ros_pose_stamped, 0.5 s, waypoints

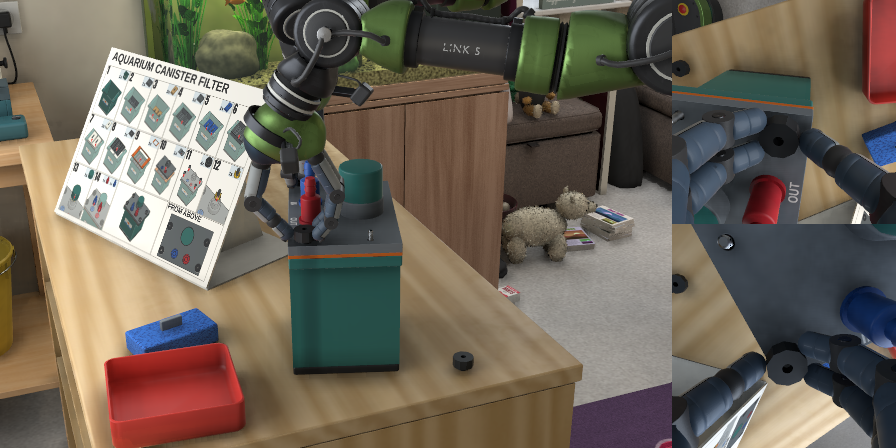R 710 -98 206, 7 10 -99, 27 95 12, 22, tips 0 -20 146, 12 18 147, -12 19 147. L 710 78 208, -13 -6 -99, 99 1 -13, 21, tips 0 18 144, 12 -19 146, -12 -19 146. Base. Camera 666 1128 672, 0 -92 -40, -100 0 -2
right_pose: {position: {x: 0.7104, y: -0.0979, z: 0.2060}, orientation: {x: 0.140, y: 0.988, z: 0.057, w: 0.029}}
right_gripper: {position: 0.0216}
right_thumb: {thumb_x: 0.0000, thumb_y: -0.0201, thumb_z: 0.1456}
right_index: {index_x: 0.0115, index_y: 0.0176, index_z: 0.1467}
right_middle: {middle_x: -0.0115, middle_y: 0.0195, middle_z: 0.1468}
left_pose: {position: {x: 0.7100, y: 0.0784, z: 0.2080}, orientation: {x: -0.701, y: -0.710, z: 0.065, w: 0.024}}
left_gripper: {position: 0.0208}
left_thumb: {thumb_x: 0.0000, thumb_y: 0.0184, thumb_z: 0.1442}
left_index: {index_x: 0.0115, index_y: -0.0195, index_z: 0.1459}
left_middle: {middle_x: -0.0115, middle_y: -0.0195, middle_z: 0.1456}
base: {forward: 0.0000, left: 0.0000, turn_left: 0.000}

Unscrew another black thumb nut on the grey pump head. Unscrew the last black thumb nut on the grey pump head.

right_pose: {position: {x: 0.7091, y: -0.0989, z: 0.2005}, orientation: {x: -0.294, y: 0.953, z: 0.070, w: -0.002}}
right_gripper: {position: 0.0000}
right_thumb: {thumb_x: 0.0000, thumb_y: -0.0012, thumb_z: 0.1371}
right_index: {index_x: 0.0115, index_y: 0.0029, index_z: 0.1408}
right_middle: {middle_x: -0.0115, middle_y: 0.0053, middle_z: 0.1412}
left_pose: {position: {x: 0.7104, y: 0.0794, z: 0.2098}, orientation: {x: -0.329, y: -0.941, z: 0.071, w: -0.002}}
left_gripper: {position: 0.0000}
left_thumb: {thumb_x: 0.0000, thumb_y: -0.0178, thumb_z: 0.1221}
left_index: {index_x: 0.0115, index_y: 0.0113, index_z: 0.1317}
left_middle: {middle_x: -0.0115, middle_y: 0.0121, middle_z: 0.1302}
base: {forward: -0.0003, left: 0.0001, turn_left: 0.000}
